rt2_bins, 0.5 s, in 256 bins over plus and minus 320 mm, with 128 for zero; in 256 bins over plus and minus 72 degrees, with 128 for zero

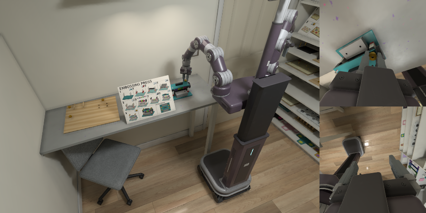R 229 -470 328, 0 0 -100, 0 -100 0, 94. L 519 224 118, 0 0 -100, -63 -77 0, 23. Base. Camera -839 914 1094, 73 -23 -65, -34 -94 -5

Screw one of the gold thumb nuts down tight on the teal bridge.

0 128 128 128 128 128 128 1 128 128 128 128 128 52 201 128 128 128
